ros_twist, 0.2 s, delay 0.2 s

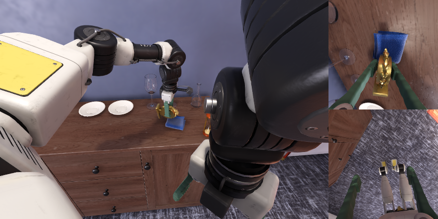R 349 66 1057, 0 0 -100, 0 -100 0, 124. L 734 468 875, 13 11 -99, -92 -35 -16, 30. Camera 204 56 1393, 61 51 -60, 64 -77 0

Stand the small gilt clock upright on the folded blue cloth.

right_twist: {linear: {x: 0.000, y: 0.000, z: 0.000}, angular: {x: 0.00, y: 0.00, z: 0.00}}
right_gripper: {position: 0.124}
left_twist: {linear: {x: -0.002, y: 0.003, z: 0.034}, angular: {x: -0.14, y: 0.00, z: 0.03}}
left_gripper: {position: 0.000}
